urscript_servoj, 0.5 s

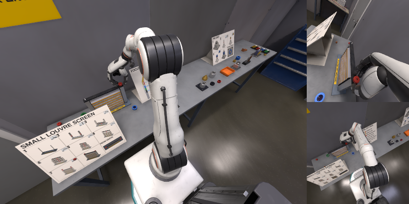R joints 16 20 95 20 74 -116, 634 -24 234, 1 -1 -100, 49 87 0, 34, tips 22 39 176, 34 94 178, 9 94 178, -14 57 94, -30 55 85. Torso joints 538. Base. Head -34 52. Camera 4 114 778, 51 -34 -79, -56 -83 0
servoj([0.2762, 0.3404, 1.6529, 0.3566, 1.2832, -2.0241])
rq_move(191)
set_thumb([0.022, 0.039, 0.176])
set_index([0.034, 0.094, 0.178])
set_middle([0.009, 0.094, 0.178])
set_ring([-0.014, 0.057, 0.094])
set_little([-0.030, 0.055, 0.085])
set_torso([0.538])
set_base([0.000, 0.000, 0.0000])
set_head([-0.5922, 0.9068])

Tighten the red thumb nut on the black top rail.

servoj([0.2593, 0.5486, 1.3491, 0.0665, 1.7830, -2.5557])
rq_move(192)
set_thumb([0.021, 0.040, 0.176])
set_little([-0.030, 0.055, 0.084])
set_base([0.000, 0.000, -0.0001])
